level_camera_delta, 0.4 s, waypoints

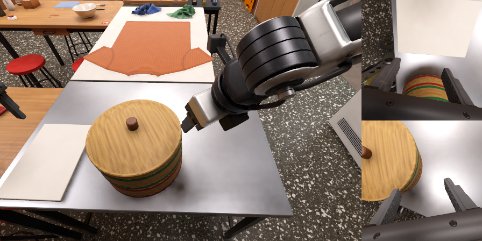R 47 284 243, -23 90 38, 85 0 53, 76. L -399 312 239, 1 100 0, 19 0 98, 72. Base. Head 2 50. Camera 1323, 0 77 64, 100 0 0

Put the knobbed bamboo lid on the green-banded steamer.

R587499504500507500503 L500500500500500500500 B500500500
